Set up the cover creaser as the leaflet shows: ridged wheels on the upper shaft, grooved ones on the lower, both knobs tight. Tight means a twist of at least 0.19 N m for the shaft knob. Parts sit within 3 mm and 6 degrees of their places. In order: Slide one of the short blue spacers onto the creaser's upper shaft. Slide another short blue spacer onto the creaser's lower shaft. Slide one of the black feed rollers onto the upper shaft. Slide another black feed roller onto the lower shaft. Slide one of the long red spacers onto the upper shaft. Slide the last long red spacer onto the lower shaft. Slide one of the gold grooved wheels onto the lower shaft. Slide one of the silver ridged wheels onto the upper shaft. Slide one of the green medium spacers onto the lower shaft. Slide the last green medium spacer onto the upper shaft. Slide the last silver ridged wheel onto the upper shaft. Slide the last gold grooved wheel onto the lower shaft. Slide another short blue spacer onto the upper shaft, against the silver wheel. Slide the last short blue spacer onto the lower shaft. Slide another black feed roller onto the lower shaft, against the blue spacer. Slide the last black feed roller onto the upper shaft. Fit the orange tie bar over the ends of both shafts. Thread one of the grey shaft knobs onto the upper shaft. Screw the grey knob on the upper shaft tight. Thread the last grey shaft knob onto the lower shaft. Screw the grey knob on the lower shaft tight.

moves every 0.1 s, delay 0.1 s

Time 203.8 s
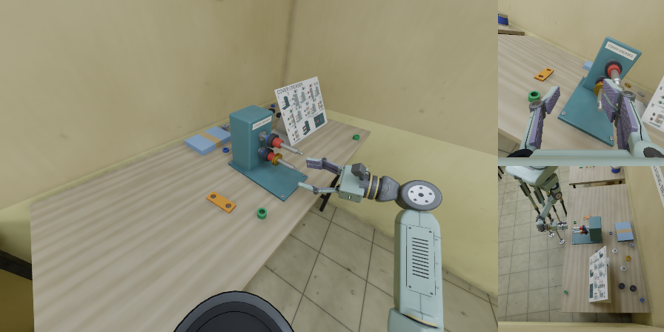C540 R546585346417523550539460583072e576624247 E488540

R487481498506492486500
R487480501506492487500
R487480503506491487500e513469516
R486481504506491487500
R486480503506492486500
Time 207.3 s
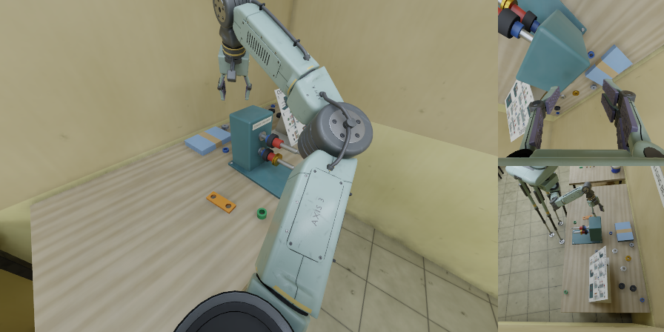C540 R487545410496589545400495501072e536537319 E488540

hold
R500500500501500500500
hold
hold
B501498501
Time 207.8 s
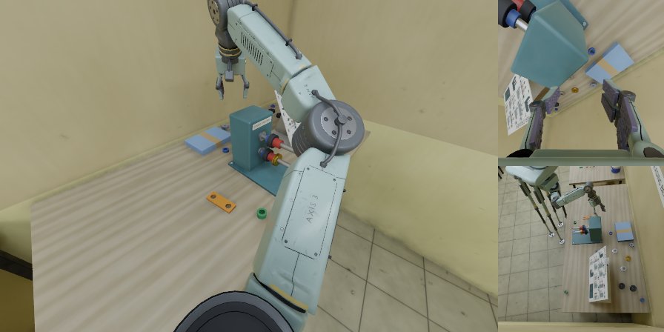C540 R487545410497589546400496501072e535537320 E488540

B503494503
B505489505
B506485506
B508481508
B510477509
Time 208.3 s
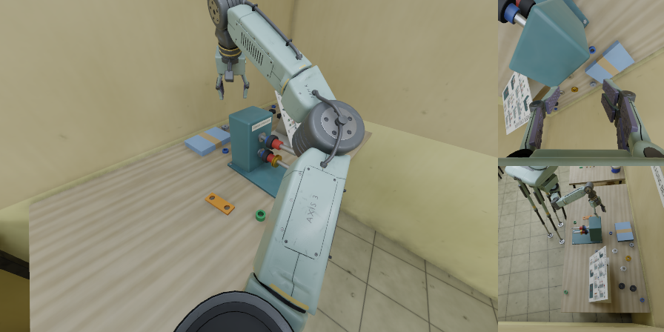C540 R487545410497589546400496501072e536537320 E488540

B512474511
B513470513
B515467515
B516464515
B517461516
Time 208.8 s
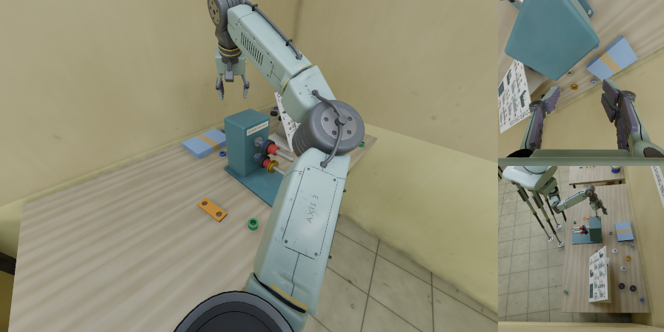C540 R487545410497589546400496501072e535537320 E488540

B518459517
B520456519
B520456519
B520455520
B521454520
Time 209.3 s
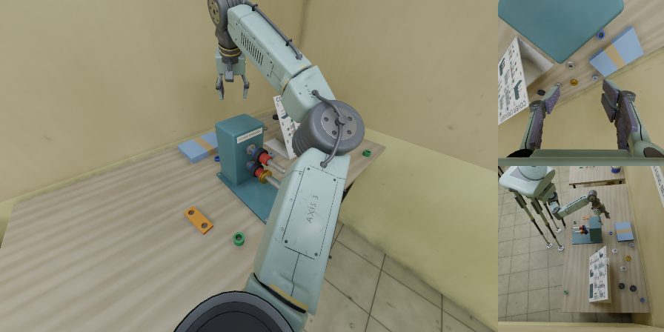C540 R487545410497589546400496501072e536537321 E488540

B521453520
B521453519
B520454519
R500499500 B520456519
B519457519
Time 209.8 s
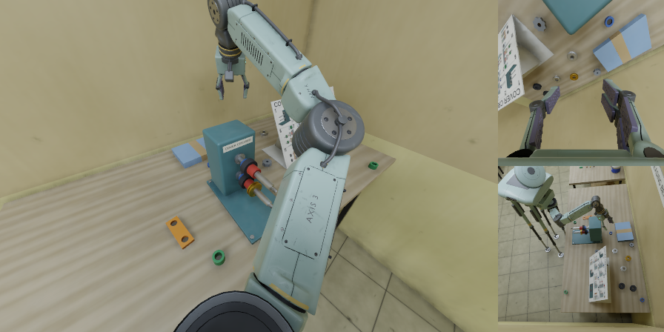C540 R487545410497589546400496501072e535537320 E488540

B518459518
B518461517
B517463516
B515467514
B513470513
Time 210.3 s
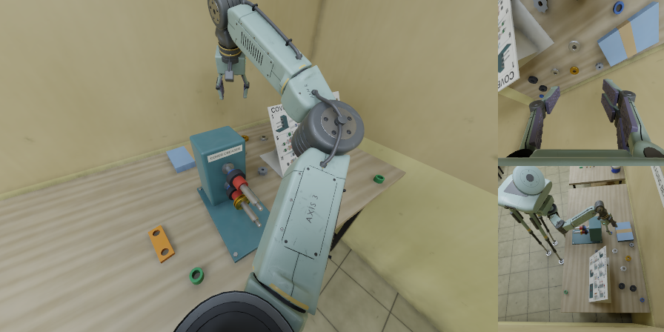C540 R487545410497589546400496501072e536537320 E488540

B511473511
B510476510
B509480508
B507485507
B505489505
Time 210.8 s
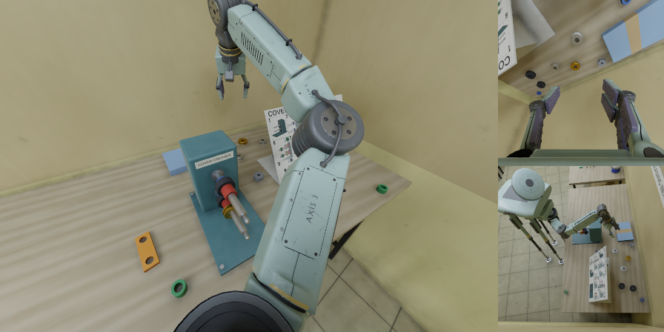C540 R487545411497589546400495501072e535537320 E488540

B503494503
hold
hold
hold
hold
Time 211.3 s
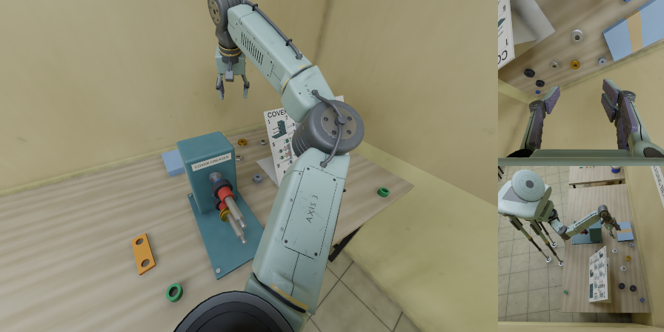C540 R487545411497589546400496501072e535537320 E488540

hold
hold
hold
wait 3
R499507501498498499500
R499516503495495498500
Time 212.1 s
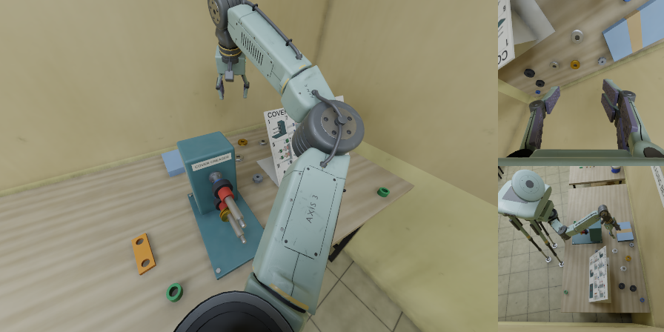C540 R487545411497589546400496500072e535537320 E488540

R499526505492492497500
R499532506490491497500
R499536506489490496500
R499537507489489496500e487513512
R499538506490489496500
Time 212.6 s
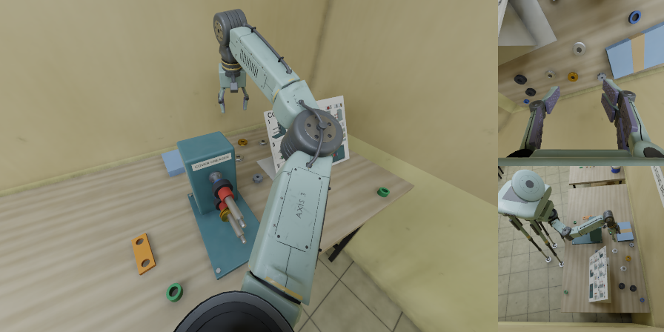C540 R486564414496596527402501482072e529544326 E488540

R500538506490489496500
R500538506489490496500
R499537505489490496500
R500540504491491497500
R502541504494493498500e494517507
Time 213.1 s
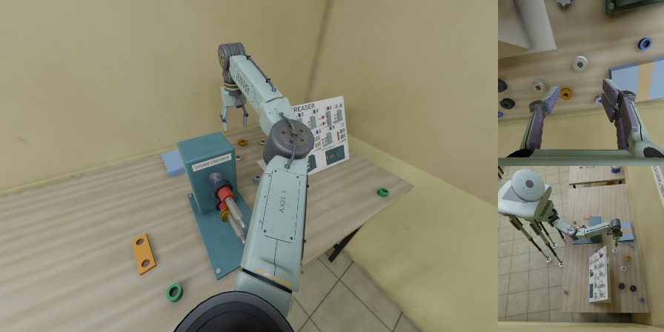C540 R486581416498599511406502466072e521553332 E488540

R503544502495495498500
R501544500495495499500
R501546499495495499500
R502544501496496499500
R502535501497497500500
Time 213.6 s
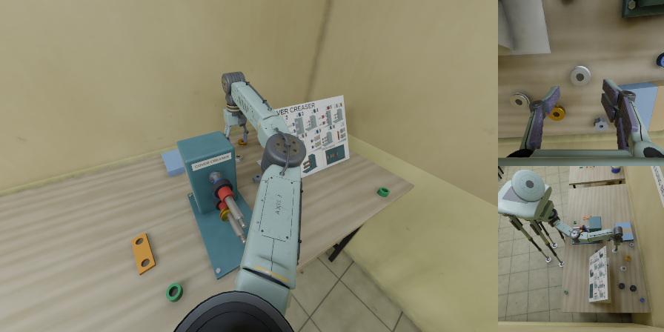C540 R487606417500600501410501457072e521563335 E488540

R500521501498498500500e500508501
R500508500
R500502500500499500500
hold
hold
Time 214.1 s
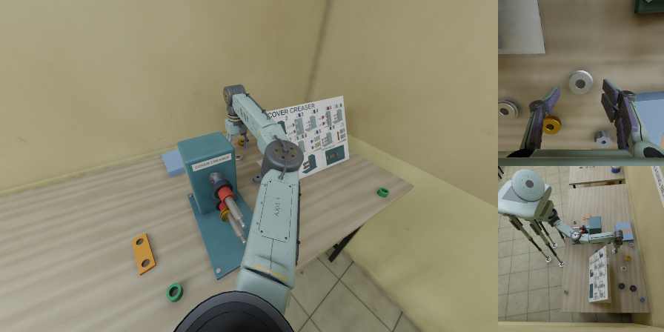C540 R488610417500600500410500456072e521566335 E488540

hold
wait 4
R500504500
R500508500
R500513500
R501516500
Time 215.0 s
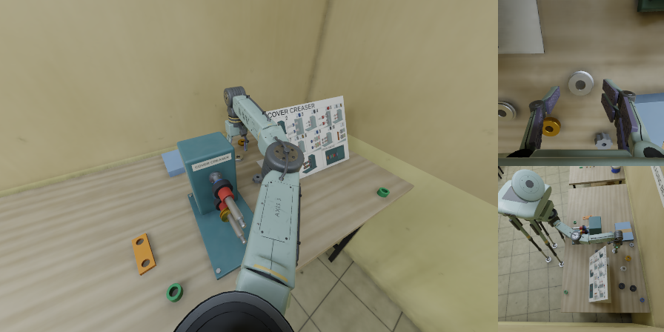C540 R487613417500600500410500456072e522568335 E488540

R501518500500501500500
R501517500
R500513500
R501508500
hold
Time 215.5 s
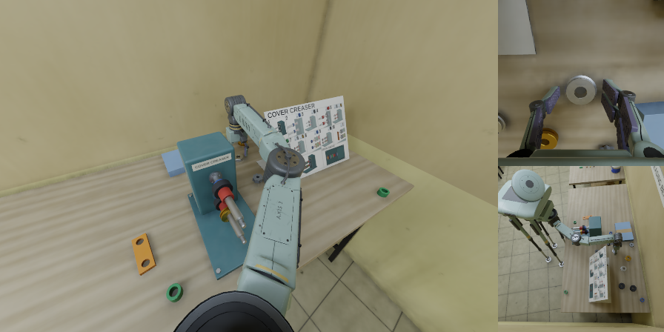C540 R488620417500600500410500456072e524572335 E488540

hold
hold
R500500500500500500472
hold
hold
hold
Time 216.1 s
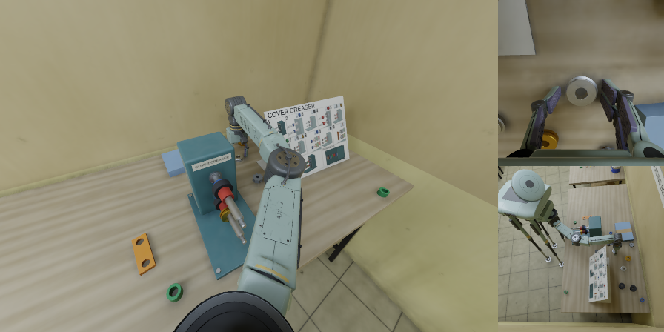C540 R488620417500600500410500456057e524572335 E488540

hold
hold
hold
hold
hold
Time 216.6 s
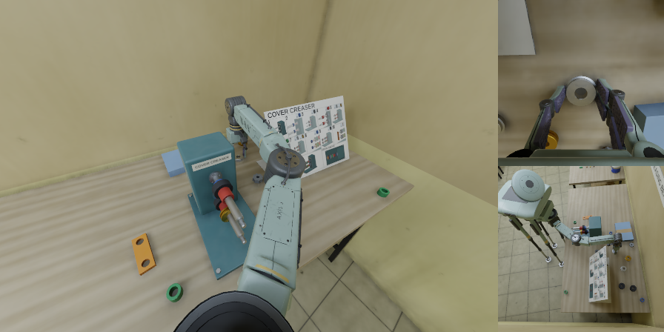C540 R488620417500600500410500456052e524572335 E488540

hold
R499492500501499500500
R499482500502498500500
R499469501502497500500e498481498
R499460501503496500500
R499455500503496500500
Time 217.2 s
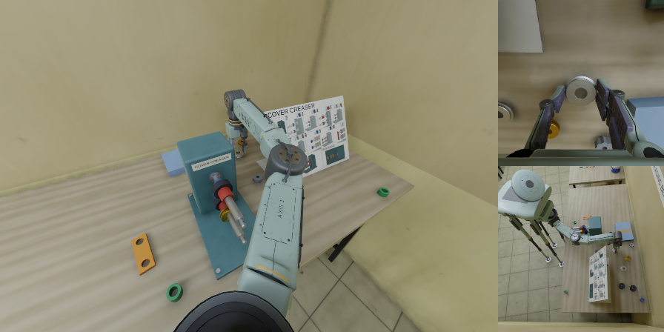C540 R487607417500600504412502452052e524566334 E488540

R500455499503496500500
R500456499503496500500
R499457499504496500500
R499458498505496500500e499477494
R501458496505495499500
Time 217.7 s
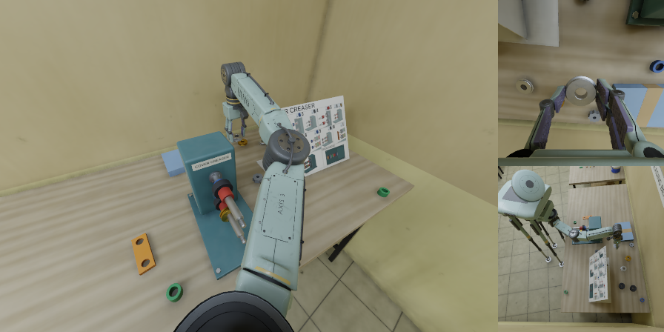C540 R487587417499600510415505447052e522555332 E488540

R503458494508493498500
R503458492510491498500
R504459490512490498500e524481484
R505460490511489498500
R505459490511490498500
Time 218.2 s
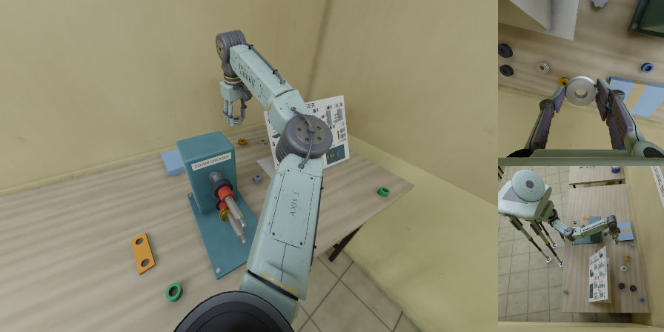C540 R489565413500596527425518436052e531545326 E488540

R504457490511490498500
R503457489512490498500e517483483
R502459490511490498500
R502468492509492498500
R501480495505495499500
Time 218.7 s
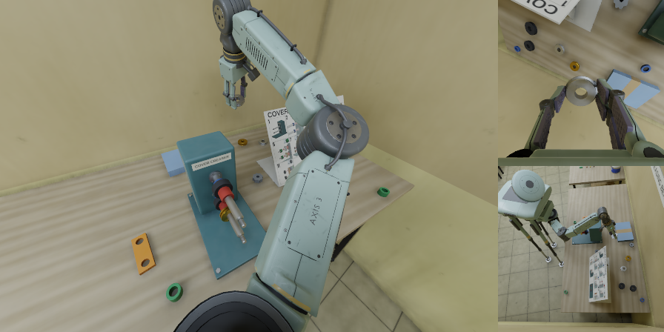C540 R490545408497589545438534429052e538537318 E488540

R501492498
R501497499501499500500
hold
hold
hold
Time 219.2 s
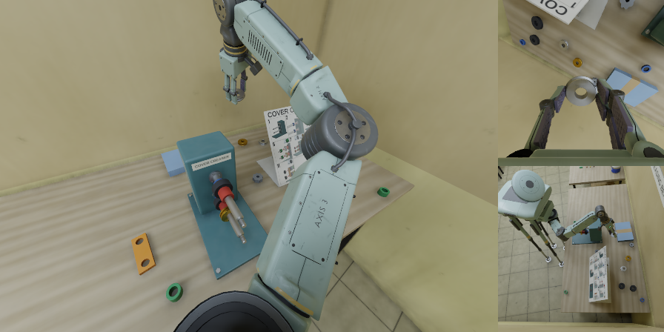C540 R491543407497588547440536429052e539537317 E488540

B498498501
B495495503
B491490506
B487485508
B483480511
B479477513
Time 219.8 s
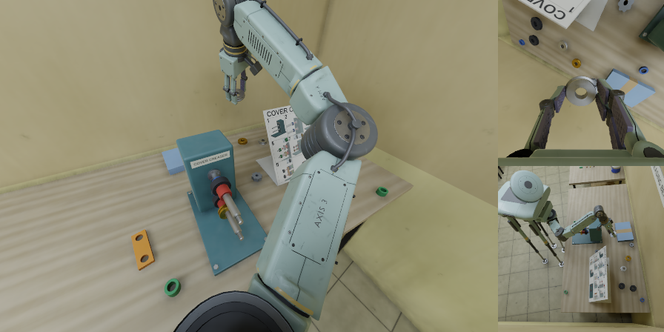C540 R491543407497588547440536429052e540537317 E488540

B476473515
B473469516
B471466518
B469464520
B467461521
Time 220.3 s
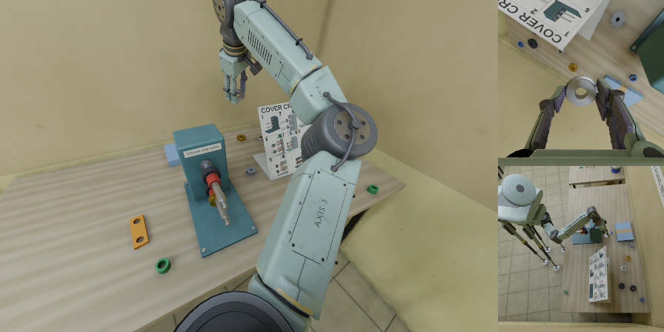C540 R491543407497588547440536429052e541537316 E488540

B465459522
R500499500 B462456524
B461454525
B460453526
B459452526
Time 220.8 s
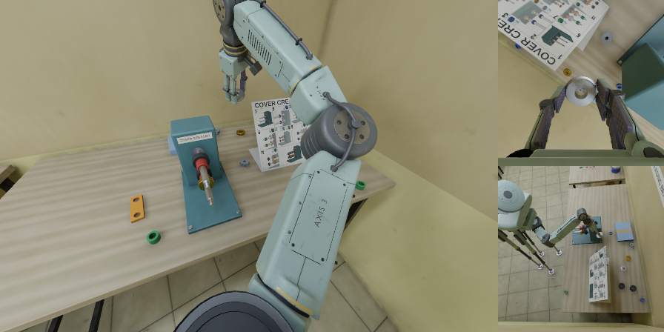C540 R491543407497588547440536429052e539537317 E488540

B459452526
B460453525
B459452526
B461454525
B461455525
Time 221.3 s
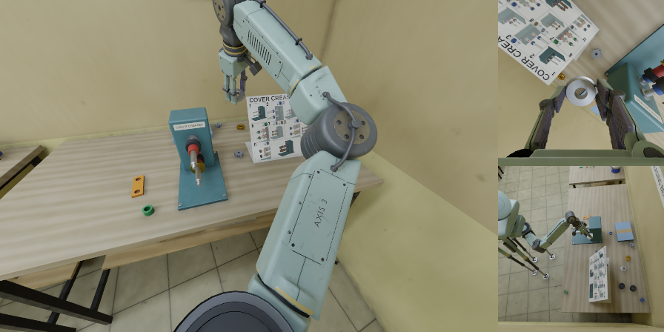C540 R491543407497588547440536429052e541537316 E488540

B463457523
B466460521
B468462521
B470465519
B472467518
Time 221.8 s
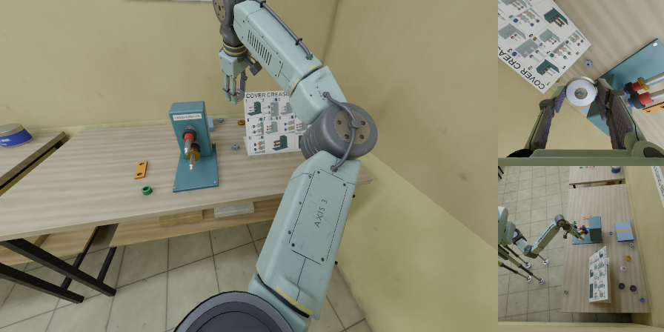C540 R491543407497588547440536429052e540537316 E488540

B475472515
B478475514
B482480511
B485483509
B489488507
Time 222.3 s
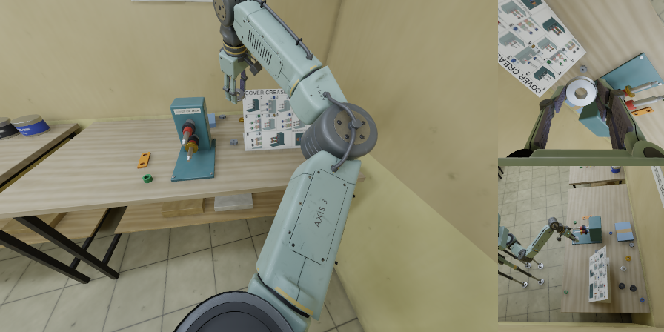C540 R491543407497588547440536429052e540537317 E488540

B493492505
hold
hold
hold
hold
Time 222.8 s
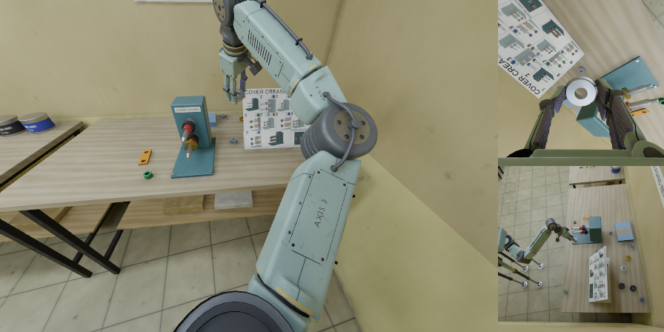C540 R491543407497588547440536429052e539537317 E488540

hold
R499501497501498498500
R496503495501495495500
R494505492502491492500
R492507489503488490500
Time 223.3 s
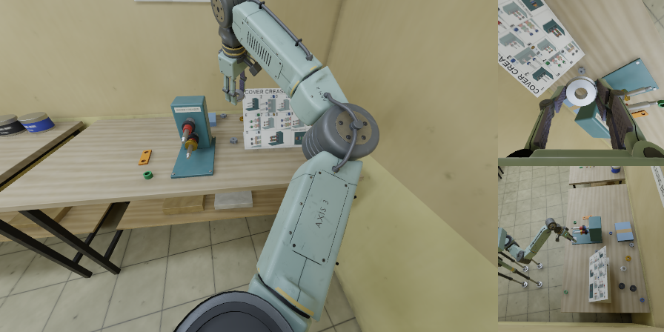C540 R490544406499588548445539426052e540537317 E488540

R492508488503488490500
R492508488503487489500
R492507488502487489500
R492507487502488489500
R492507487503488490500e507497493
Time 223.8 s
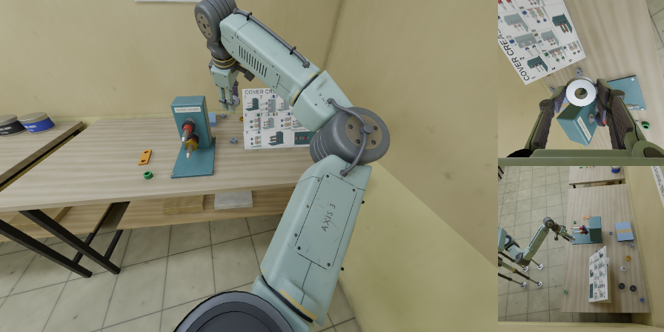C540 R485549399505585553474552419052e544538315 E488540

R492508487503487490500
R493507487503488489500e506506499
R493508487503488489500e504513505
R492508488503487489500
R492508488502487489500
